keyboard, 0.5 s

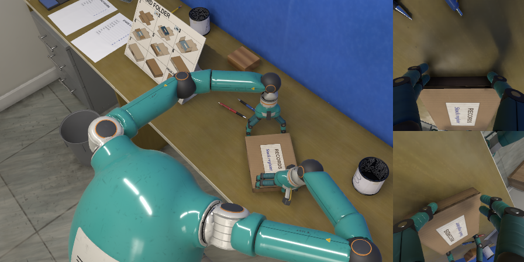R 172 1255 691, -37 88 30, -91 -41 7, 80, tips 0 -49 145, 12 48 147, -12 48 147. L 177 1282 936, -2 98 -18, 100 2 -4, 111, tips 0 65 146, 12 -64 147, -12 -64 147. Base. Camera 1302, -5 80 60, 100 7 0

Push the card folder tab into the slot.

R> w4 x1
